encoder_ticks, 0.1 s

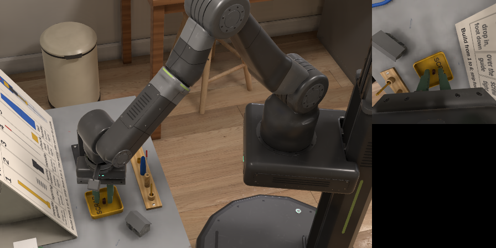R joints -39 48 81 0 50 -56, 517 284 828, 0 0 -100, 100 9 0, 20. Torso joints 419. Camera 308 1238 1991, 2 -73 -69, -100 -7 5
1606,2599,2975,2046,2619,1412,20,419

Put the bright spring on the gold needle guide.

1605,2591,2973,2046,2629,1407,20,419
